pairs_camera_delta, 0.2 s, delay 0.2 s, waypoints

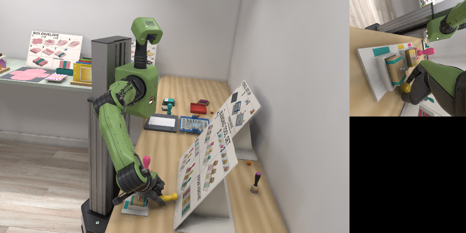R -45 281 1019, 56 71 42, -20 -38 90, 12, tips 15 27 124, 16 66 125, 7 43 71, -10 40 63. Base. Camera 675, 10 -92 -39

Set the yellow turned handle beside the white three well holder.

position x=+3 y=-27 z=-12 rotation rx=-0.1 ry=+0.0 rz=+0.0 grip=-12 thumb thumb_x=+1 thumb_y=+12 thumb_z=-3 index index_x=+1 index_y=-10 index_z=-3 middle middle_x=+0 middle_y=+0 middle_z=-5 ring ring_x=+0 ring_y=+0 ring_z=-5 | base forward=+0 left=+0 turn_left=+0.0
